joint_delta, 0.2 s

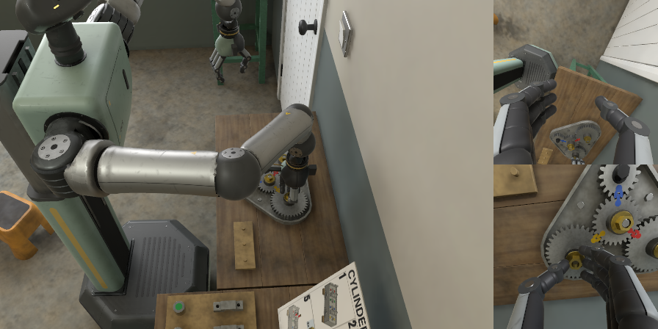R joints 98 15 -112 81 -71 12 66, 570 -72 65, -3 2 -100, 0 100 2, 18, tips 0 -18 146, 23 13 146, 0 17 147, -23 13 147. L joints 134 66 -127 129 -83 16 -13, 400 339 191, 0 0 -100, 95 31 0, 60, tips 0 40 145, 23 -38 147, 0 -38 147, -23 -38 147. Torso joints 710. Base. Camera 432 -778 1093, 1 62 -78, 100 -2 -1

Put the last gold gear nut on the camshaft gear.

R475511524499492471714485t500503499i500500500m500497499r500500500 L490500495500509488501499t500500500i500500500m500500500r500500500 T509 B500500500
